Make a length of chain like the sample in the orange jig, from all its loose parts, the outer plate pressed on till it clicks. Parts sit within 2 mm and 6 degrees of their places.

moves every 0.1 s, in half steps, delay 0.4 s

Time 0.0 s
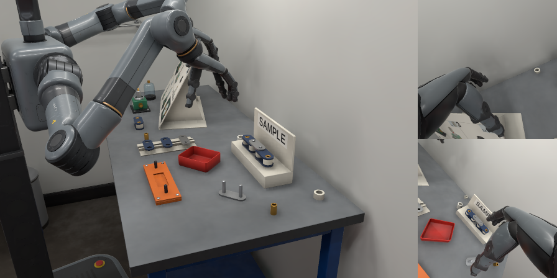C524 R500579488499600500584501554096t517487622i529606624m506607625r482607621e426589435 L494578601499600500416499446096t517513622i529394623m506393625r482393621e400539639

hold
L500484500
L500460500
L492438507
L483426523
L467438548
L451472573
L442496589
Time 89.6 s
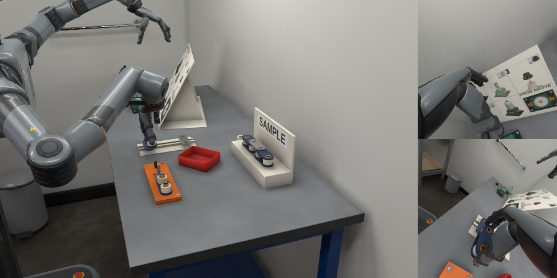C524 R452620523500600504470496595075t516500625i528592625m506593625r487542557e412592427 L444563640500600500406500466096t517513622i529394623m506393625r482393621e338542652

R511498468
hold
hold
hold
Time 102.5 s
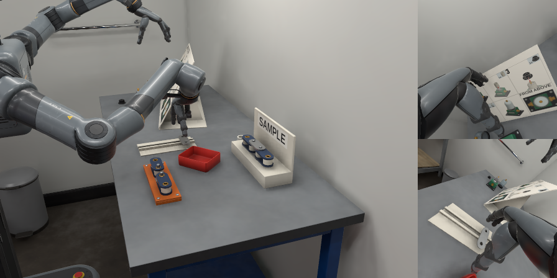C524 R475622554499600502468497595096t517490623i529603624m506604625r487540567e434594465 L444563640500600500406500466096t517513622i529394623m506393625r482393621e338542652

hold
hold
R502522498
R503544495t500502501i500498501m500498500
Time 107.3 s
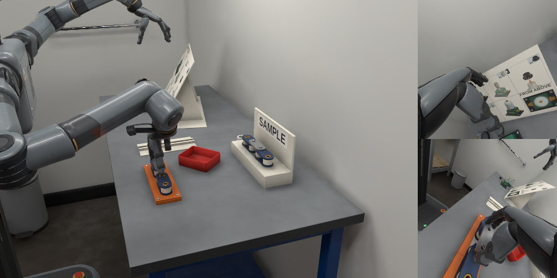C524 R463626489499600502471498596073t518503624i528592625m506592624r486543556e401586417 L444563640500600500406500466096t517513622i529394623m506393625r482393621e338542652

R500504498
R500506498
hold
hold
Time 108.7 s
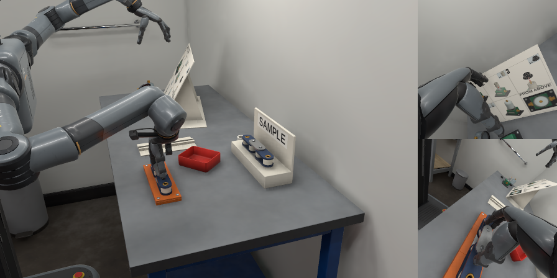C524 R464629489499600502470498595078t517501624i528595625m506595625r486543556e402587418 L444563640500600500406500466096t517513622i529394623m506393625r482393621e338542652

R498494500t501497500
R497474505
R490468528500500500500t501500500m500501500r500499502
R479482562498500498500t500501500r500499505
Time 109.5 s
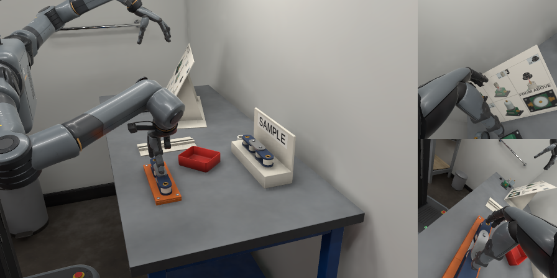C524 R462625493499600502470498595087t518495624i528598625m506599625r487542557e403586418 L444563640500600500406500466096t517513622i529394623m506393625r482393621e338542652

R500518500r500499503
R500522498t500501500
R502528498t500502500
R501534496t501504500
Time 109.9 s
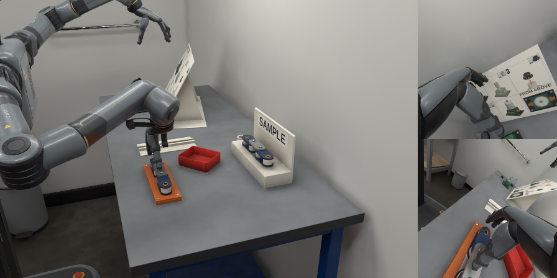C524 R459628502500600500470500595088t517494624i528598625m506599625r487541564e405588420 L444563640500600500406500466096t517513622i529394623m506393625r482393621e338542652

R503532493
R503532491t501508501
Rt501510502
Rt502510502
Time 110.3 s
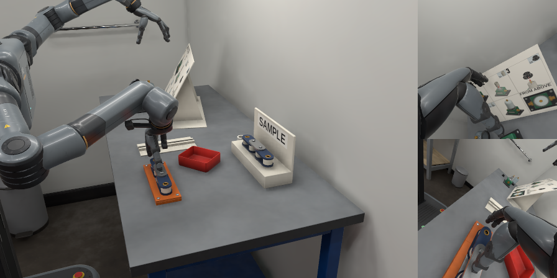C524 R459629503502600498470503595093t516489622i528598625m506599625r487540566e406589421 L443563641501600500406500466096t517513622i529394623m506393625r482393621e338542652

Rt502511502
R503530493t502511502
Rt502512502
R503520493t502512502
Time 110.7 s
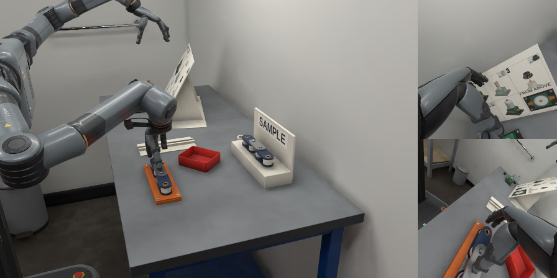C524 R459630503503600495471505595092t516490622i528598625m506599625r487540566e406588421 L443563640501600500406500466096t517513622i529394623m506393625r482393621e338542652

R503504493t502513502
R501484496t502507503i500504500m500505500
R500462500t502502502i501506499m500508500
R498438502t501494500i501507499
R498422500t500491498r500500501e510472496
R498430500t499492498e510470496
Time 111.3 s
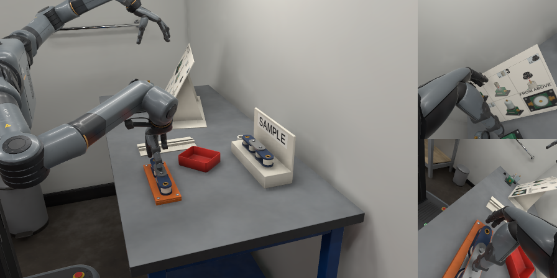C524 R459629502501600497470504595087t517496623i528599625m506599625r487540566e406588421 L444563640500600500406500466096t517513622i529394623m506393625r482393621e338542652

R500448500t499494498
R502470500
R502488498
hold
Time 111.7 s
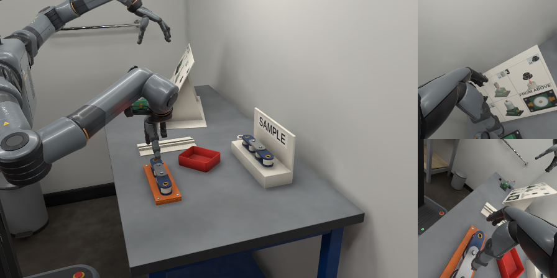C524 R459615502501600500470500595096t518492623i529605624m506607625r487540567e408583420 L444563640500600500406500466096t517513622i529394623m506393625r482393621e338542652

R498500500
hold
R500500500
hold
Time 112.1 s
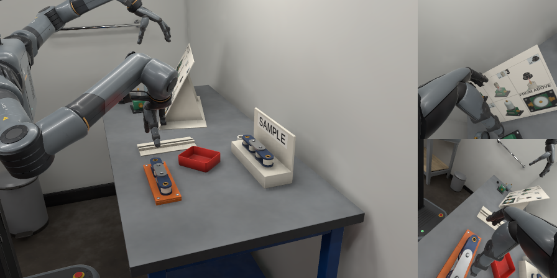C524 R459610502500600500470500595096t517487622i529605624m506607625r487540567e408582420 L444563640500600500406500466096t517513622i529394623m506393625r482393621e338542652

hold
hold
hold
hold
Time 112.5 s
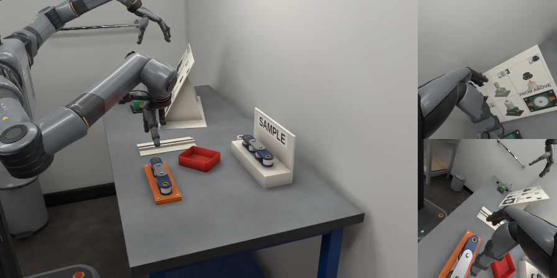C524 R459610502500600500470500595096t517487622i529605624m506607625r487540567e408582420 L444563640500600500406500466096t517513622i529394623m506393625r482393621e338542652

hold
hold
hold
hold
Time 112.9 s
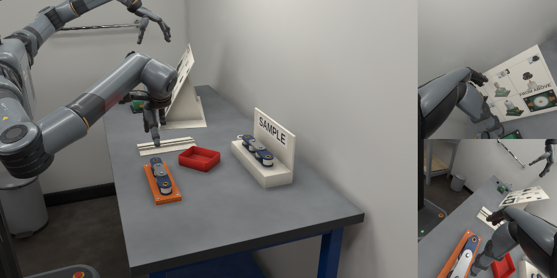C524 R459610502500600500470500595096t517487622i529605624m506607625r487540567e408582420 L444563640500600500406500466096t517513622i529394623m506393625r482393621e338542652

done
